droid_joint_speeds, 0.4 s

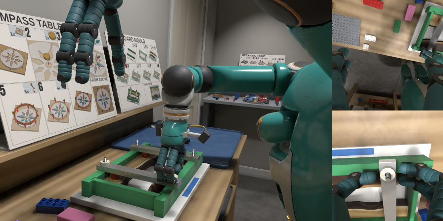R joints 101 18 -70 89 87 -93 11, 393 105 936, 0 0 -100, 16 99 0, 34, tips 0 -26 130, 12 25 131, -12 25 131. L joints 115 79 -66 83 -72 116 -54, 470 337 1199, 0 0 -100, 0 -100 0, 126, tips 0 75 145, 12 -74 147, -12 -74 147. Torso joints 459. Base. Camera 298 702 1218, 19 -96 -19, -98 -20 5

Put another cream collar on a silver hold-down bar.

[0.03, 0.01, 0.03, 0.00, 0.03, -0.03, 0.00, 0.73, 0.000, 0.000, 0.000, 0.000, 0.000, 0.000, 0.000, 0.000, 0.000, 0.00, 0.00, 0.00, 0.00, 0.00, 0.00, 0.00, 0.00, 0.000, 0.000, 0.000, 0.000, 0.000, 0.000, 0.000, 0.000, 0.000, 0.000, 0.000, 0.000, 0.000]
